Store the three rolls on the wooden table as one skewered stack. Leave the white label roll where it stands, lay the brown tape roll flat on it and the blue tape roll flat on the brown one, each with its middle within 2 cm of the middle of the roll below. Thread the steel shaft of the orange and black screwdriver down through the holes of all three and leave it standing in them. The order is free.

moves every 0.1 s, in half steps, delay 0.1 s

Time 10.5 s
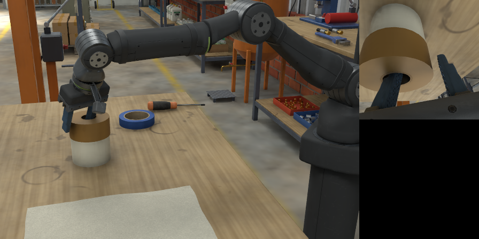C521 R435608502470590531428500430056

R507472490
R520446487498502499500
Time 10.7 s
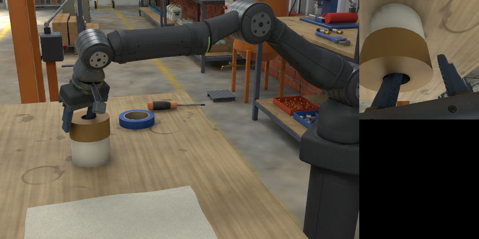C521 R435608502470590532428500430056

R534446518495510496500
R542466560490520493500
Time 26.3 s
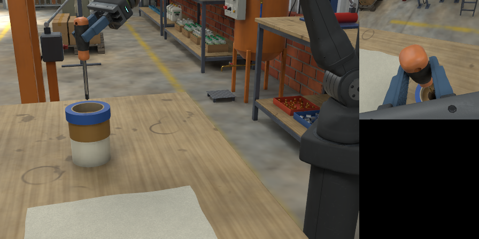C521 R440553506438553442432500573033

R500520500
R500542500
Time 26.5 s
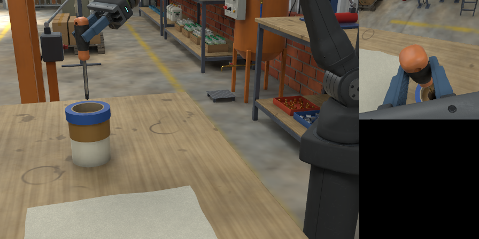C521 R440553506438553442432500573033

R500568500
R500588500
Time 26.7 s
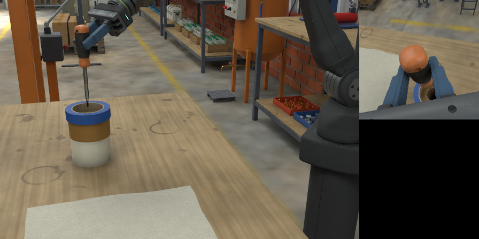C521 R440559506438552442432500573033

R497602500
R499602502
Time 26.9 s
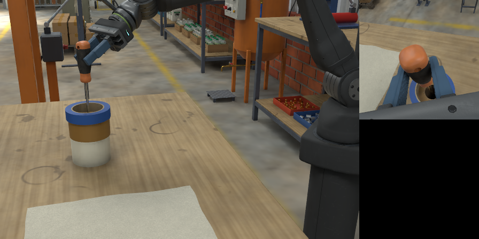C521 R440570506438553442432500573033

R502596501
R502578501
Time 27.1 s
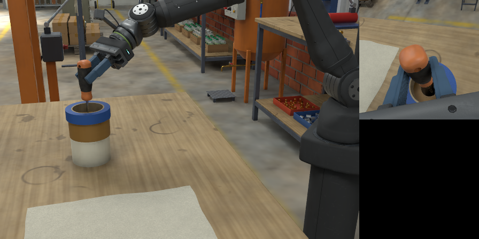C521 R440581506438553442432500573033

R500560500
R500542500
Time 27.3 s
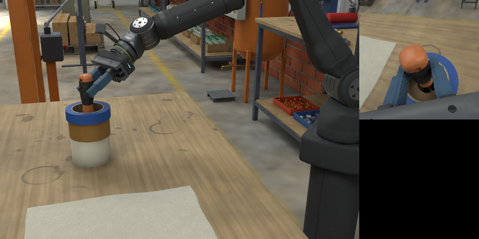C521 R440589506438553442432500573033

R500522500
R500510500
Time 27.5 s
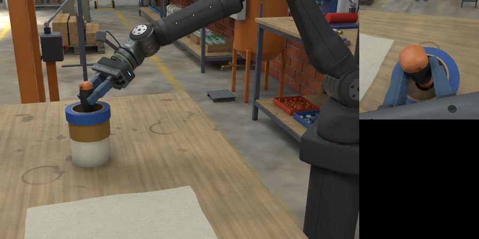C521 R440593506438553442432500573033

hold
hold
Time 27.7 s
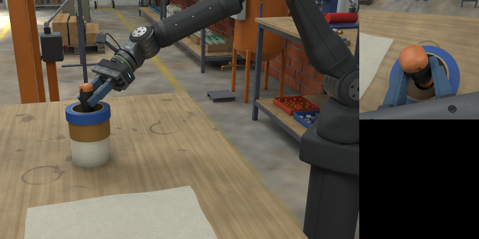C521 R440593506438553442432500573033

R500500500500500500527
hold
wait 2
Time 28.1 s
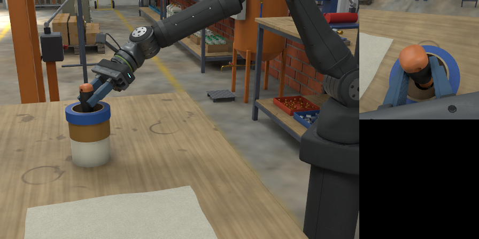C521 R440594506438553442432500573033

hold
hold
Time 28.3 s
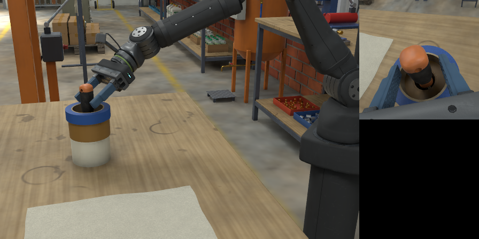C521 R440593506438553442432500573060

R503498502
R513484510
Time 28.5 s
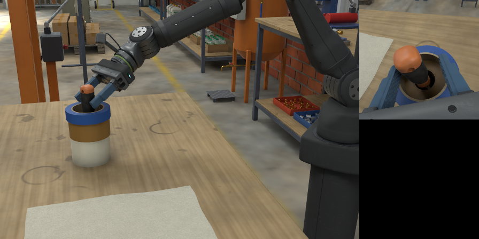C521 R440593506438553442432500573060

R521466519500500500540
R533446530500500500540
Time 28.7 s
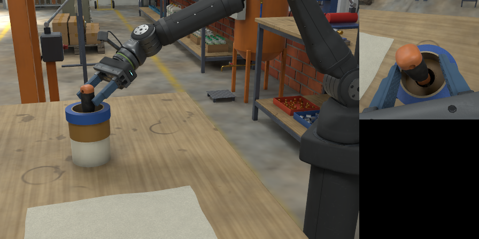C521 R442591507438553442432500573060

R542434540500500500540
R546428542500500500540
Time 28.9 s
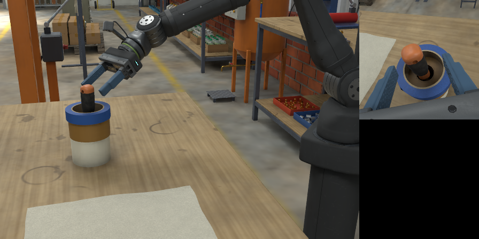C521 R446584511438552442432500573081

R544432541
R537442534
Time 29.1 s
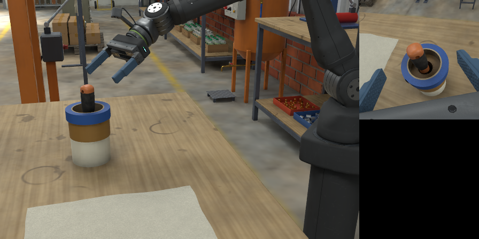C521 R451577516438552442432500573110

R525460524
R515478514
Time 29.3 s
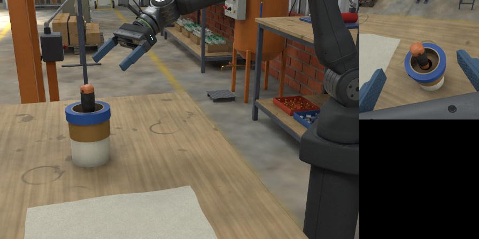C521 R454571520438552442432500573110

hold
hold
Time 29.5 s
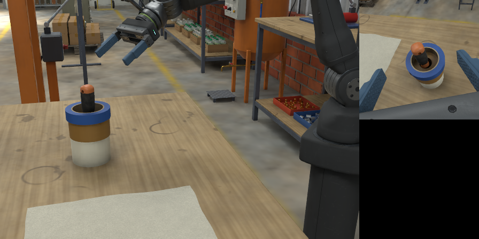C521 R456569521438552442432500573110

hold
hold
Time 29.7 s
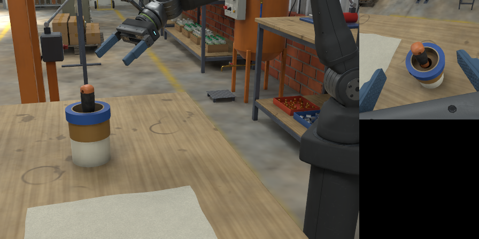C521 R455569521438553442432500573110

hold
hold
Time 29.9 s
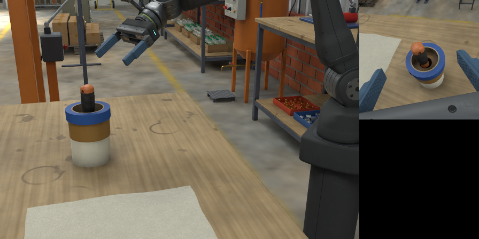C521 R455569521438553442432500573110

hold
hold
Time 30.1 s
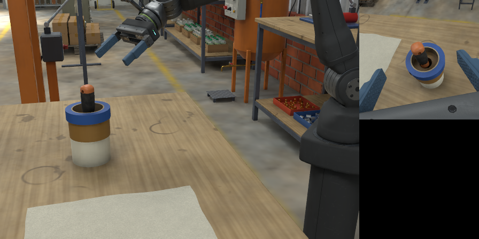C521 R455569521438553442432500573110

hold
hold
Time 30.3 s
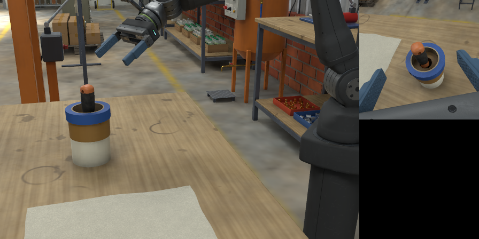C521 R455569521438553442432500573110

done
